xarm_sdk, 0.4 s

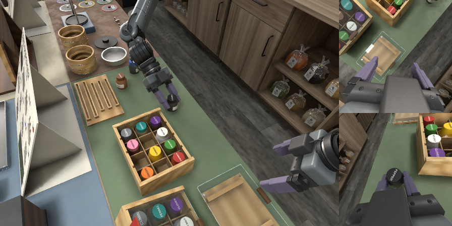R 202 -88 838, 39 68 -62, 87 -50 0, 42. L 430 228 969, -11 -41 -91, -97 25 0, 94. Base. Camera 711 61 1415, -61 -19 -77, -31 95 1
right.set_servo_cartesian([202.0, -87.7, 838.2, 179.9, -51.7, 60.3])
right.set_gripper_position(384)
left.set_servo_cartesian([430.1, 228.3, 968.6, 180.0, -25.0, -104.6])
left.set_gripper_position(850)
base.move(0.0, 0.0, 0.0)

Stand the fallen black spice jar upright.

right.set_servo_cartesian([202.4, -86.5, 831.5, 179.9, -51.7, 60.3])
right.set_gripper_position(340)
base.move(0.0, -0.1, 0.0)
